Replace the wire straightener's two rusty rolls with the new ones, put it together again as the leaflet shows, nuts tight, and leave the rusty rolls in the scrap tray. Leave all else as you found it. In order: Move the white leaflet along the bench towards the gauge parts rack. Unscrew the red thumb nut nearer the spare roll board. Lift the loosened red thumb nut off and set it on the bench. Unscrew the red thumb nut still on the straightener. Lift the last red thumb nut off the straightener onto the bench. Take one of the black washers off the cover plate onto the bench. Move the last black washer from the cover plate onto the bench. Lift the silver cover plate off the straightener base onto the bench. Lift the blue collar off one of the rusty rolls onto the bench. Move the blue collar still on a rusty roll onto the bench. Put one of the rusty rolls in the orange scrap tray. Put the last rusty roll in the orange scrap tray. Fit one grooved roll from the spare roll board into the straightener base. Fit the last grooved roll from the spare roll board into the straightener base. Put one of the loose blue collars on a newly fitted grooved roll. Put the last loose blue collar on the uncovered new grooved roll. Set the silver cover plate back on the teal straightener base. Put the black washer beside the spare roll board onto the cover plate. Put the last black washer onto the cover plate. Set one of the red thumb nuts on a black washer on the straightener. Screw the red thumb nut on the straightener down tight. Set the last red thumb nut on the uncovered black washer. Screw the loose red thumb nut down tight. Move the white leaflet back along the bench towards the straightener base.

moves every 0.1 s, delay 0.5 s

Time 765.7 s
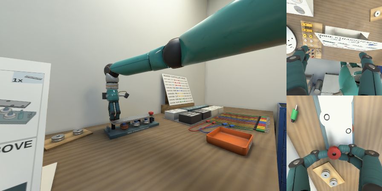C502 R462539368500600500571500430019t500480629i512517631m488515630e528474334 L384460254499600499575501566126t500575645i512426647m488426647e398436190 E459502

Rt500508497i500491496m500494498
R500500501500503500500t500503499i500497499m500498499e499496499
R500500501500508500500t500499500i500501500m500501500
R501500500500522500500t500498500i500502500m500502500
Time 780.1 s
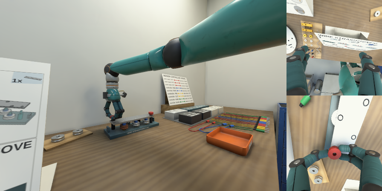C502 R462538369500600499573500432022t500479630i512518631m488518630e528473334 L384460254499600499575501566126t500575645i512426647m488426647e398436190 E459502

R500500500500560501500t500501500m500501500
R500500500500561501500t500501500m500502500
R500500500500561500500e499495498
R500500500501560500500
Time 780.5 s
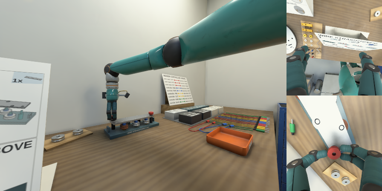C502 R462538369500600500501500400029t500475629i512522630m488521630e528472334 L384460254499600499575501566126t500575645i512426647m488426647e398436190 E459502

R499499500501560500500
R500501500500560500500e499497499
R500501500500560501500
R500500500501561501500
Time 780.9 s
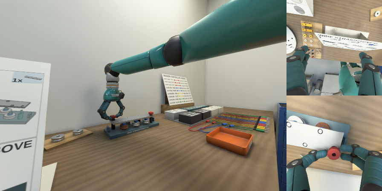C502 R462538369499600500422499437030t500476629i512522630m488522630e528470334 L384460254499600499575501566126t500575645i512426647m488426647e398436190 E459502

R500499500501561500500e498494497
R500499500500560500500
R500499500500560501500
R501502500500560500500e498496499
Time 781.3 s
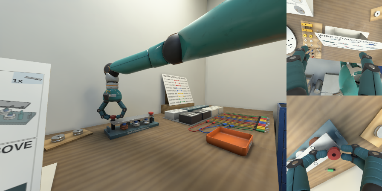C502 R462538369500600500402500521030t500476629i512522630m488523630e528469334 L384460255499600499575501566126t500575645i512426647m488426647e398436190 E459502

R500501500501561500500
R499499500501561500500
R500499500501560501500e498495498
R500500500500560501500
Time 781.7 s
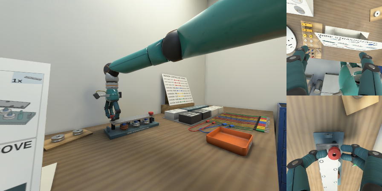C502 R462538369500600500466500594030t500476629i512522630m488523630e527468333 L384460254499600499575501566126t500575645i512426647m488426647e398436190 E459502

R499499500500560501500
R500502500500560500500e496495498
R500500500501560500500
R500499500501557500500
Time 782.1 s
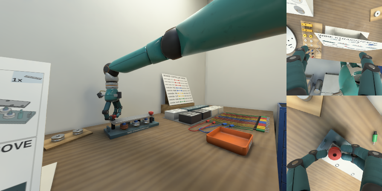C502 R462538369501600500543500590030t500476629i512522630m488523630e526465332 L384460254499600499575501566126t500575645i512426647m488426647e398436190 E459502

R500499500500536500500
R500500500500513500500
hold
hold
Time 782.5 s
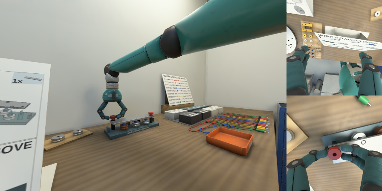C502 R462538369500600500597500523030t500476629i512522630m488523630e525463331 L384460255499600499575501566126t500575645i512426647m488426647e398436190 E459502

R500500500500499500500t500505500i500496500m500496500
R500500500500497500500i500495500
R500500500500495500500i500495500m500496500
R500500500500491500500t500499500i500499500m500500501
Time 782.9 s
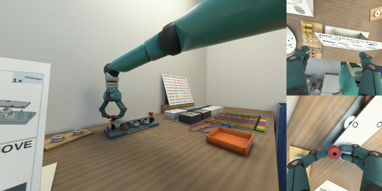C502 R462538369500600500598500480030t500476629i512522630m488523630e524463331 L384460254499600499575501566126t500575645i512426647m488426647e398436190 E459502

R500500499499475500500t500502498i500498498m500499499e500500500
R500501499499458500500t500505497i500495497m500497498
R500500500500447500500t500506497m500496498
R501500500500442499500
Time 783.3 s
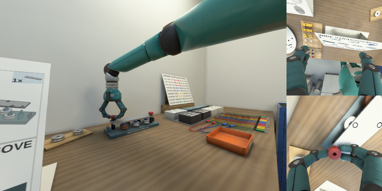C502 R462538369500600500598500483024t500479629i512520631m488520630e524463331 L384460254499600499575501566126t500575645i512426647m488426647e398436190 E459502

R500499500500440499500e501503501
R500499500499440500500t500507498i500494499m500495499
R500499500499439500500
R500500500499439500500i500494498m500494498e502503501
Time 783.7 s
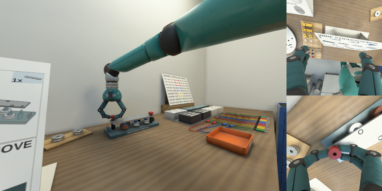C502 R462538368500600500596500527021t500480628i512518630m488519629e525464332 L384460255499600499575501566126t500575645i512426647m488426647e398436190 E459502

R500500500500440500500t500507497
R500500500500440500500
R499500500499439499500e500504500
R499500500499439499500
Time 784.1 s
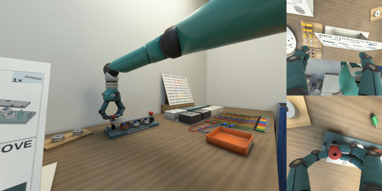C502 R462538368501600500529500596020t500481629i512518630m488518630e526466333 L384460254499600499575501566126t500575645i512426647m488426647e398436190 E459502

R499500500499440500500
R499500500499440500500e501503501
R499500500500439500500
R499500499500439500500
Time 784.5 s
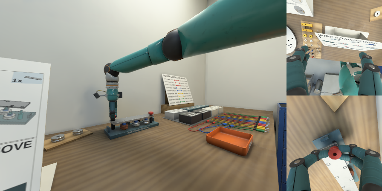C502 R462538368500600501443500582020t500481629i512518630m488518630e527468333 L384460254499600499575501566126t500575645i512426647m488426647e398436190 E459502

R499500499500439499500e499503500
R499500499499439499500
R499500499499440499500
R499500499499440500500e500503501
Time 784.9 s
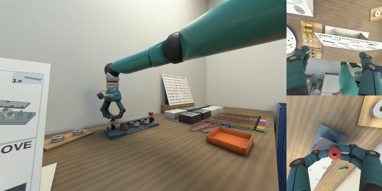C502 R462538369500600500402500518020t500481629i512517630m488518630e528469334 L384460255499600499575501566126t500575645i512426647m488426647e398436190 E459502

R499500498500439500500
R499500498500439500500
R500500498500439499500e499502499
R500500499500440499500
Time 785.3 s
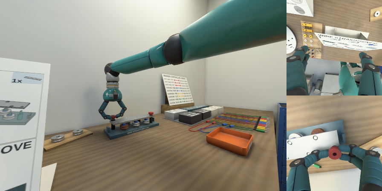C502 R462538369500600500433500426020t500481629i512517630m488518630e528471334 L384460254499600499575501566126t500575645i512426647m488426647e398436190 E459502

R500500499499440499500
R500501499499443499500e499502500
R500500499500464500500
R500500499500487500500
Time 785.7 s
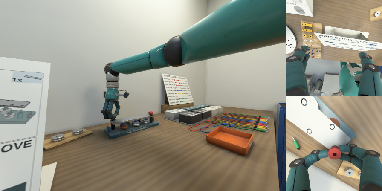C502 R462538369499600500516500401020t500481629i512517630m488518630e528472334 L384460254499600499575501566126t500575645i512426647m488426647e398436189 E459502

hold
hold
R501500499500503500500t500506497i500496498m500496498
R501500499500506500500t500502499i500498499m500499499
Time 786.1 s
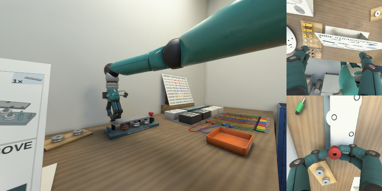C502 R462538369500600500577499436020t500481629i512518630m488518630e528473334 L384460255499600499575501566126t500575645i512426647m488426647e398436190 E459502

R500500499500508500500t500499500i500501500m500501500
R500500499500512500500t500498500i500502500m500502500
R500500500500531500500t500497500i500504500m500503500
R500500500501550500500t500497500m500503500
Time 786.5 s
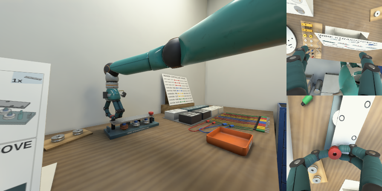C502 R462538369500600499579500439020t500481629i512517630m488518630e528473334 L384460254499600499575501566126t500575645i512426647m488426647e398436190 E459502

R500500500501559500500e501495500
R501500500501560501500
R501500500501560501500m500501500
R500500501500560500500i500501500e499497498
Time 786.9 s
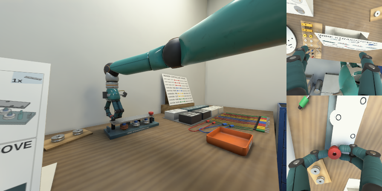C502 R462538368500600499568499427024t500478629i512519630m488519630e528473334 L384460254499600499575501566126t500575645i512426647m488426647e398436190 E459502

R500500500500561500500
R500499499500561500500m500501500
R501501500501560500500e500495499
R500500501501560500500
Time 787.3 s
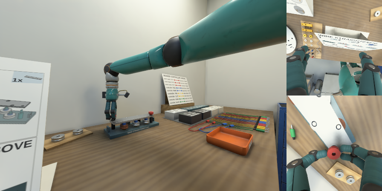C502 R462537368499600500489500401029t500476629i512522630m488522630e529471334 L384460255499600499575501566126t500575645i512426647m488426647e398436190 E459502

R499499500501560501500
R500501499500561501500e499496499
R501501500500561501500
R500499500501560500500
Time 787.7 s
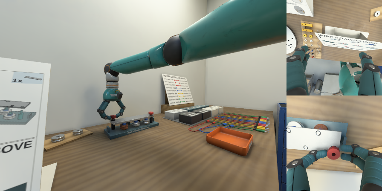C502 R462538369500600500410500456030t500476629i512523630m488523630e528470334 L384460254499600499575501566126t500575645i512426647m488426647e398436190 E459502

R500500500500560500500e497496499
R499499500500560501500
R500500500501561500500
R500500500501561500500e497495498
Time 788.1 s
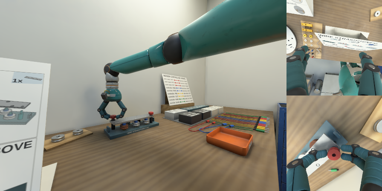C502 R462538368500600500406500533030t500476629i512523630m488523630e528469333 L384460254499600499575501566126t500575645i512426647m488426647e398436190 E459502

R500500500501560500500
R500499500501556501500
R500500500500535501500
R500500500500513500500
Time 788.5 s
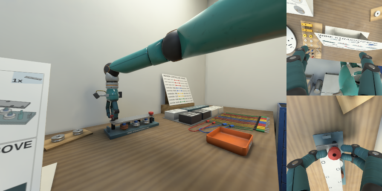C502 R462538369500600500467500594030t500476629i512523630m488523630e527467333 L384460255499600499575501566126t500575645i512426647m488426647e398436190 E459502

hold
hold
R500500500500499500500t500505500i500496500m500496500
R500500500500497500500t500506500i500495500
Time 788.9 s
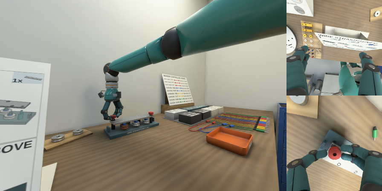C502 R462538368500600500547499588030t500476629i512523630m488523630e526466332 L384460254499600499575501566126t500575645i512426647m488426647e398436190 E459502

R500500500500495500500i500495500m500495500
R500500500500494500500t500499500i500501500m500500501
R500500500500493500500t500501498i500499499m500498499e499498499
R500501500500489500500t500505497i500496498m500496498
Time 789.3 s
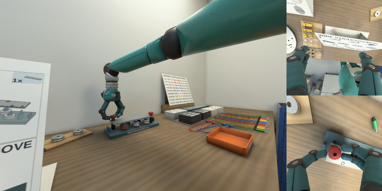C502 R462538368501600500551499586030t500476629i512522630m488523630e526466332 L384460254499600499575501566126t500575645i512426647m488426647e398436190 E459502

R500500500499470500500t500507496i500494497m500495497
R500500500499451500500t500505497i500496498m500496498
R500500501500442500500t500505498i500496499e502502501
R500499501500440500500t500506498i500495499m500495499
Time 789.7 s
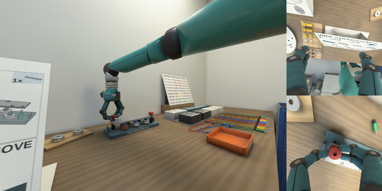C502 R462538368500600500545499589024t500479630i512520631m488520631e526466332 L384460254499600499575501566126t500575645i512426647m488426647e398436190 E459502

R500499500499439499500
R500500500499439499500t500507497i500495498m500495498e502503501
R500500500499439500500t500508497i500494498m500494498
R499500500499440500500
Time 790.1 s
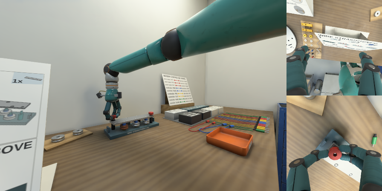C502 R462538368500600501483500599021t500480629i512518630m488519630e527467333 L384460254499600499575501566126t500575645i512426647m488426647e398436190 E459502

R499500500500440500500e500503501
R499500500500439500500
R499500500499439499500
R499500500499440499500e498504500
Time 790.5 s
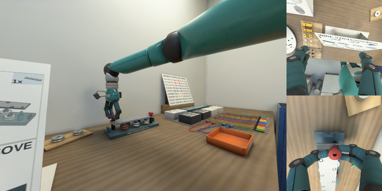C502 R462538368500600500412500548021t500480629i512518630m488518630e528468333 L384460255499600499575501566126t500575645i512426647m488426647e398436190 E459502

R499500500500440500500
R499500499500439500500
R499500499499439499500e498502500
R498500499499439499500
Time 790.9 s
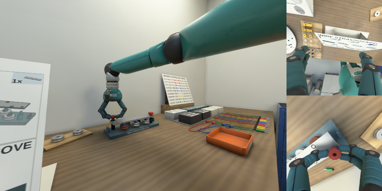C502 R462538369499600500404499472021t500480630i512517630m488518630e528471334 L384460254499600499575501566126t500575645i512426647m488426647e398436190 E459502

R498500499500439500500
R499500499500440500500e500502500
R499499499500440499500
R499499499499443499500
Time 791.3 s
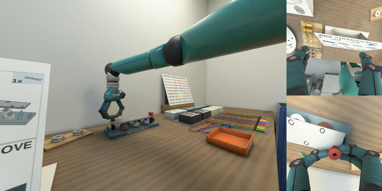C502 R462537369499600500462500407021t500480630i512517630m488518630e528472334 L384460254499600499575501566126t500575645i512426647m488426647e398436190 E459502

R500500499499464500500
R500500499500487500500
hold
hold
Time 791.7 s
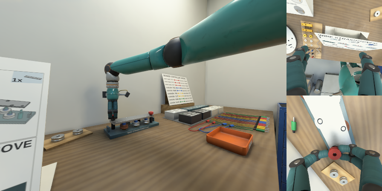C502 R462537369500600500549500413021t500480630i512517630m488518630e528473334 L384460254499600499575501566126t500575645i512426647m488426647e398436190 E459502

hold
R500492499
R501485498500503500500
R505485494500516500500e509487501
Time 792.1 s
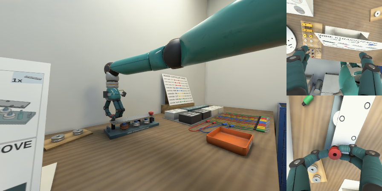C502 R462537369500600499581500441021t500480630i512517630m488518631e528474334 L384460254499600499575501566126t500575645i512426647m488426647e398436190 E459502

R510490490500532500500e517487503
R513495487501544500500e521489504
R514499485500551500500e523490503
R515500485500554501500
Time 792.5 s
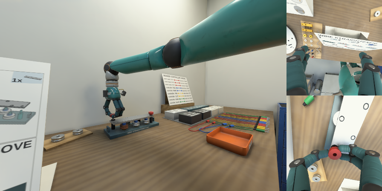C502 R462533368500600499578500438021t500480630i512517630m488518631e528472334 L384460254499600499575501566126t500575645i512426647m488426647e398436190 E459502

R515500485500555500500
R515500484500555500500
R514500484500554500500e518490500
R515500485500554500500i500496499m500494497e518488499
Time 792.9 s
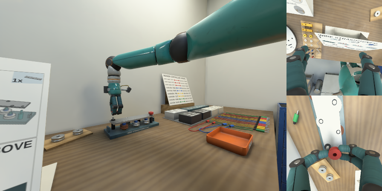C502 R467531363500600500533500406021t500480630i512517630m488518631e536467336 L384460254499600499575501566126t500575645i512426647m488426647e398436190 E459502

R514500485500555501500e517490499
R514501484500555501500e517492499
R514500484500555500500e514493499
R515502484500555500500e513494499
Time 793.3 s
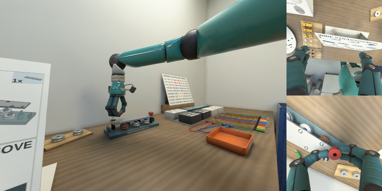C502 R473531356500600500454500411021t500480630i512517630m488518631e545464336 L384460254499600499575501566126t500575645i512426647m488426647e398436190 E459502

R514505485500553500500e515493498
R513508487500546501500
R512515487499537500500
R509530490499522500500
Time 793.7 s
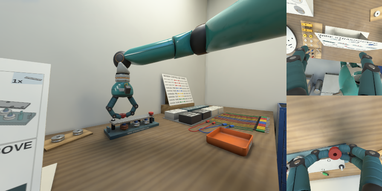C502 R480532349499600501404500472021t500480630i512518631m488518631e552460336 L384460254499600499575501566126t500575645i512426647m488426647e398436190 E459502

R505540494
R503540497
R501532499e494512503
R500521500e495506501
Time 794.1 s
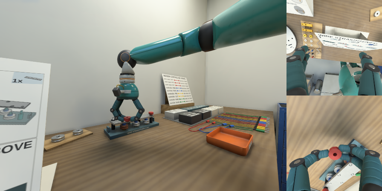C502 R485535343500600501408500539021t500480630i512518631m488518631e558459336 L384460254499600499575501566126t500575645i512426647m488426647e398436190 E459502

R500511500
R500505500
hold
hold
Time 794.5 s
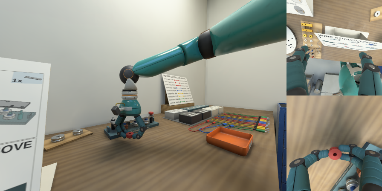C502 R487551342500600500411500545021t500480630i512518631m488519631e556465337 L384460255499600499575501566126t500575645i512426647m488426647e398436190 E459502

hold
Rt500506497m500495497
Rt500502499i500499499m500498499
R500499501t500499500i500501500m500501500
